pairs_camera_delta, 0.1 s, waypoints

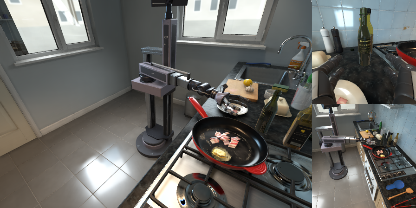R 468 18 785, 64 47 -61, -77 35 -54, 103, tips 18 -59 147, 18 60 147, -18 60 147, -18 -60 147. Camera 510, -3 -86 -51

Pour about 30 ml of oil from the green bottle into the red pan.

position x=+20 y=+15 z=-26 grip=-26 thumb thumb_x=+0 thumb_y=+11 thumb_z=+0 index index_x=+0 index_y=-11 index_z=+1 middle middle_x=+0 middle_y=-11 middle_z=+1 ring ring_x=+0 ring_y=+11 ring_z=+1
